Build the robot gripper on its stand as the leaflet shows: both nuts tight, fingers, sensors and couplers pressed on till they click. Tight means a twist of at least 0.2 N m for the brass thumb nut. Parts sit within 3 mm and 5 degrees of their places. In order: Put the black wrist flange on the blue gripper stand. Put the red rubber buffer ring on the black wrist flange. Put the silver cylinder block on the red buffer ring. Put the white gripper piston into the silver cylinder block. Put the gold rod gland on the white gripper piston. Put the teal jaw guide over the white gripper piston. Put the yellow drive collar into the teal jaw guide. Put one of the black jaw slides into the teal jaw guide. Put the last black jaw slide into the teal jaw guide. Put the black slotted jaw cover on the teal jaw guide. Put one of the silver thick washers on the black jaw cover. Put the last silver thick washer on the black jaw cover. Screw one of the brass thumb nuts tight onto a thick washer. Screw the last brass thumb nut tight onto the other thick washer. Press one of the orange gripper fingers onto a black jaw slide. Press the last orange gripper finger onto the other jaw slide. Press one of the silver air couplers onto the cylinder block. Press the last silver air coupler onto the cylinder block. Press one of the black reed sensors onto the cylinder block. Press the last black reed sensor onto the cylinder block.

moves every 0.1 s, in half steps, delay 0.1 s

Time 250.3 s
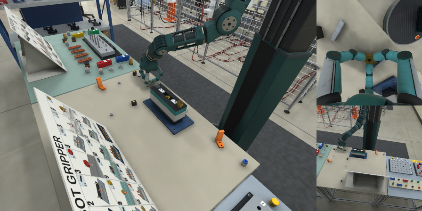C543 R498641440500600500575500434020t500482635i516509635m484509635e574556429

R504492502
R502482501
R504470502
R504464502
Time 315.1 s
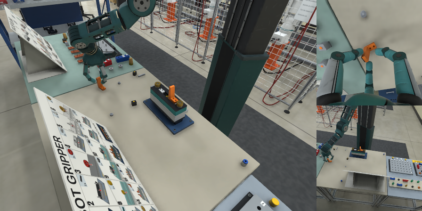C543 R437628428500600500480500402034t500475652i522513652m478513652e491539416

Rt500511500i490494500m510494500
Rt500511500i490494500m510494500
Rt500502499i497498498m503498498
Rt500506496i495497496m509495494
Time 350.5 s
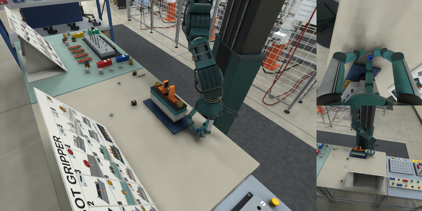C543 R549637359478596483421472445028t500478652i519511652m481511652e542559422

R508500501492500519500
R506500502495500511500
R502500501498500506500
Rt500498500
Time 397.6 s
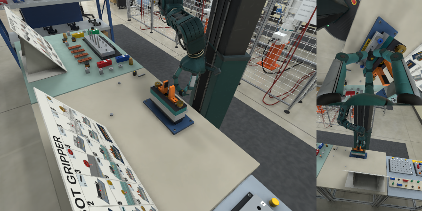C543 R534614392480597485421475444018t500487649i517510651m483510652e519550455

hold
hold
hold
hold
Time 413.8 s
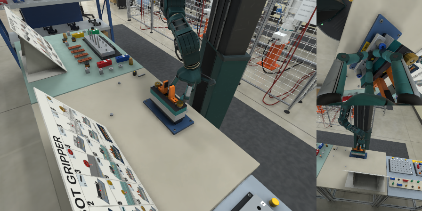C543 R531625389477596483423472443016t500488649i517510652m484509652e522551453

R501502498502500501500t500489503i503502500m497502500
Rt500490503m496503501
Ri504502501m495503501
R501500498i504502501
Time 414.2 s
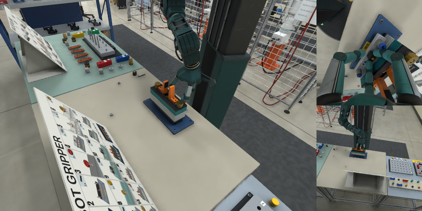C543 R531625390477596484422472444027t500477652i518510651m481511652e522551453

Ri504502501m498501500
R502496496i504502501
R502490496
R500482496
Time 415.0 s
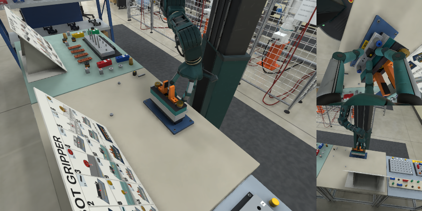C543 R533617388479596483420473447032t500476653i522513653m479512652e521552452

R529428430492536477500
R513430421491548479500
R490440425494558483500
R455462441499566491500
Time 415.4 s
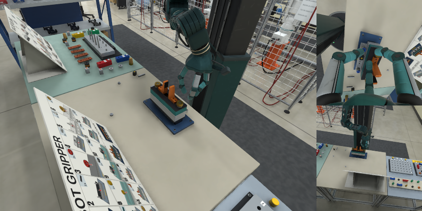C543 R537602372488598482404484476032t500476653i521512653m479512652e527555442

R426484459504570500500
R410502477507574503500
R404512491509574506500
R401518505510574506500
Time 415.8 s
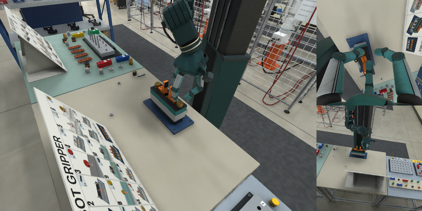C543 R521599364483598494405485529032t500476653i521512653m479512652e531557434

R402522518514574508500
R403524532514572508500
R405526543513572510500
R407526553516574509500
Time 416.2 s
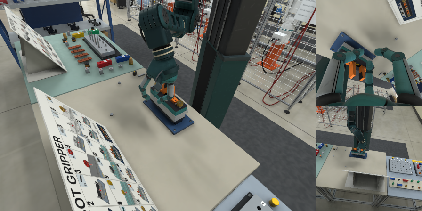C543 R499604370482597515435477573032t500476653i521512653m479512652e533558428

R412524562514574508500
R419524571512572507500
R428524577512572507500
R436524582510574506500
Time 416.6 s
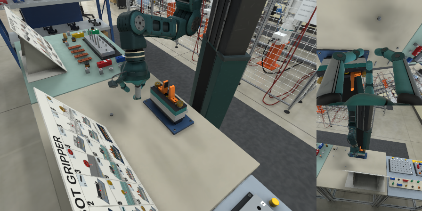C543 R481609384492594532485467593032t500476653i521512653m479512652e532558424

R442524589509574506500
R451524594507574503500
R459522596505574504500
R468522599504574506500
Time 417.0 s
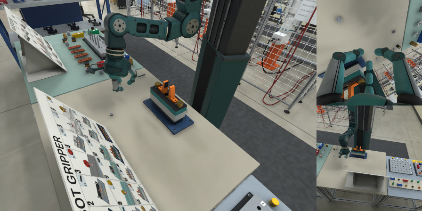C543 R469614403511593536538463585032t500476653i521512653m479512652e531558421

R478524601502572505500
R487522601500572504500
R494520599498570506500
R503520598497570507500
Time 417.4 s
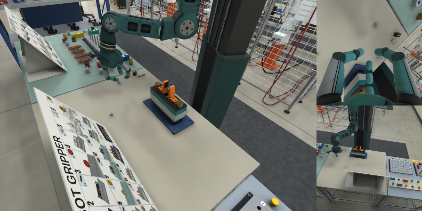C543 R465618425526593525578465551032t500476653i521512653m479512652e530558419

R511522595497568507500
R518522594497568507500
R524520594496568509500
R532520591496566509500
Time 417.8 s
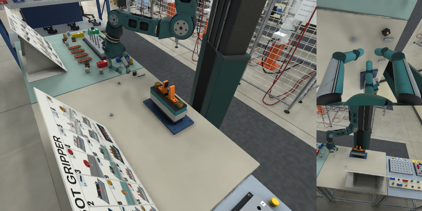C543 R468623445529596505595471505032t500476653i521512653m479512652e529558418

R536522582499560508500
R529524557500542504500
R520524532501524503500
R511518515502512501500
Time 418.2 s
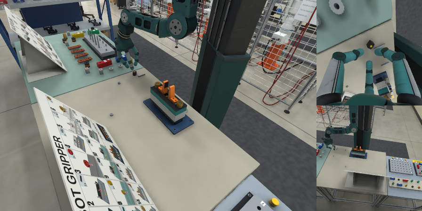C543 R473627460523597491592475469032t500476653i521512653m479512652e528558418

R506510507502504501500
R503504503
hold
hold
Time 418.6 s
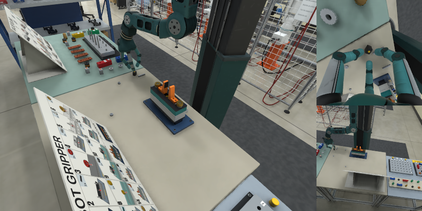C543 R475629461522597491591476465032t500476653i521512653m479512652e528558418

hold
hold
R496518498501502498500
R494534498
R496536498
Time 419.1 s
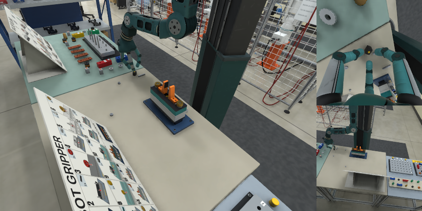C543 R474632461523597491590476465032t500476653i521512653m479512652e527558419

R500530500
R500518500
hold
hold
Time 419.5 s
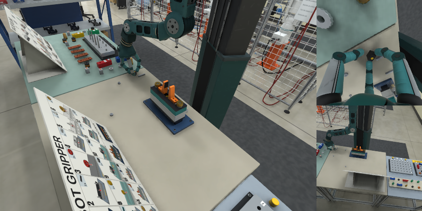C543 R474637461523597491590476464031t500477652i521512653m479512652e526558420

Rt500502500i497498500m502499500
Rt500505500i492496500m507496500
Ri495497500m509495500
Rt500505500i495497500m504497500
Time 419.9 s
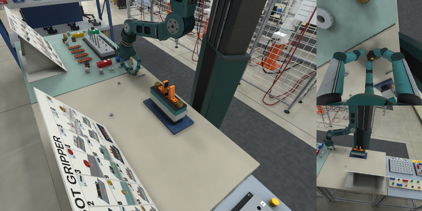C543 R474637461523597491590476464024t500480652i518510653m482511653e526558420

Rt500505500i500500499m499500499
Rt500501500i496498498m504498498
Rt500502498i492495496m509495496
Rt500505497i488493495m513492495
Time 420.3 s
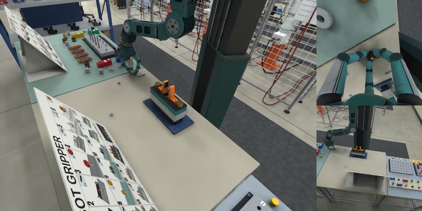C543 R474637461523597491590476465021t500484652i518510653m482510653e526558420

Rt500506497i486492494m514492494
hold
Ri487492493
R500498500
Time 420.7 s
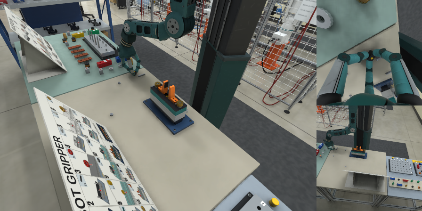C543 R474637461523597491590476465016t500490649i517510653m484509653e526558420

R500492500
R500482500
R500470500
R500464500
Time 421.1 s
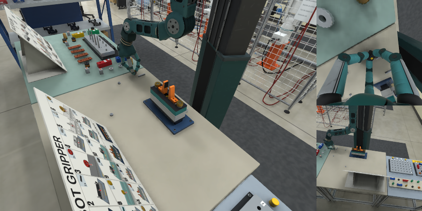C543 R474634461523597491590476465015t500490649i517510653m483510653e527558419

R500476500
R500492500
hold
hold
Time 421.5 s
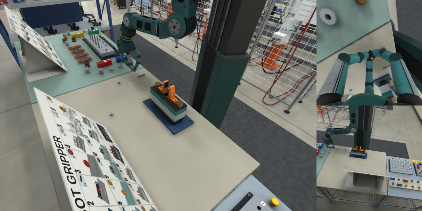C543 R474630461523597491590476464015t500490649i517510653m483510653e527558418

hold
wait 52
R493492484498490499500
R486486464496478498500
R477488435491458494500
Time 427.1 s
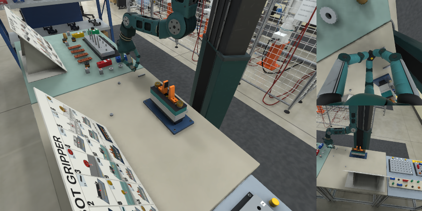C543 R473629459523597492592475470015t500490649i517510653m483510653e528558418

R470492408488442493500
R473494392486432492500
R481496387485426494500
R491492384484424496500
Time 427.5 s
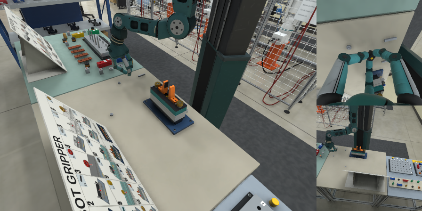C543 R468627438532595497594469515015t500490649i517510653m483510653e527558419

R499486381484424496500
R508480380486424498500m514492493
R518476382487426501500
R530472385486428503500
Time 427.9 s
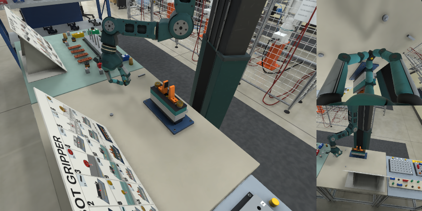C543 R468624413533594507569471566015t500490649i517510653m483510653e528558419

R541468389486428503500
R551466396484428502500
R561464402484428502500
R572462408483428504500
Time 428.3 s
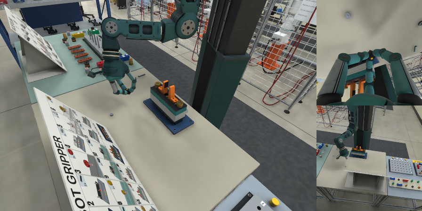C543 R478617389524596514524480595015t500490649i517510653m483510653e531558421

R581460416483430504500
R589458428483430504500
R596456440484430502500
R603456453484428502500
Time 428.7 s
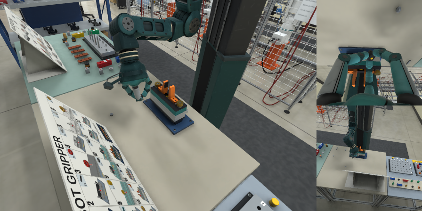C543 R495608372512598514471490595015t500490649i517510653m483510653e533558425

R606458467484426502500
R607462485484426502500
R606466500484426502500
R597472516485424505500
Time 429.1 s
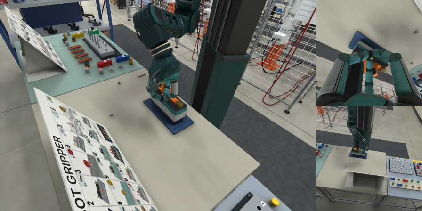C543 R518599366502600506425497566015t500490649i517510653m483510653e532557433

R584480528485424505500
R568492540486424507500
R549506550488426513500
R519528560491428518500
